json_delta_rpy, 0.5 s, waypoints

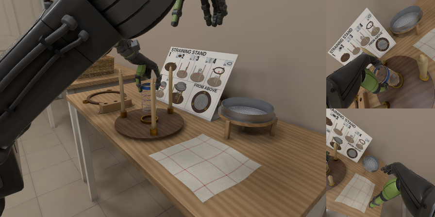R 518 -171 395, 0 0 -100, 100 0 0, 96, tips 15 -12 123, 21 106 124, 4 106 125, -13 107 122, -28 104 102. L 547 101 159, 0 1 -100, -100 5 0, 51, tips 15 -13 124, 24 -79 125, 7 -79 125, -10 -42 56, -22 -42 51. Base. Camera 133 -587 395, 53 76 -38, 82 -58 -1

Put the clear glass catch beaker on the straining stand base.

{"right": {"position": {"x": 0.2, "y": 0.0, "z": -0.1}, "rotation": {"roll": 0.0, "pitch": -0.1, "yaw": 0.0}}, "left": {"position": {"x": 0.9, "y": 0.4, "z": -29.4}, "rotation": {"roll": -0.1, "pitch": 0.0, "yaw": 0.0}, "grip": 0.38, "thumb": {"thumb_x": 0.8, "thumb_y": -14.2, "thumb_z": -1.7}, "index": {"index_x": -0.6, "index_y": 8.6, "index_z": -0.8}, "middle": {"middle_x": -0.3, "middle_y": 7.6, "middle_z": -1.9}, "ring": {"ring_x": -0.5, "ring_y": 0.5, "ring_z": 0.7}, "little": {"little_x": 0.5, "little_y": 0.4, "little_z": 0.2}}}
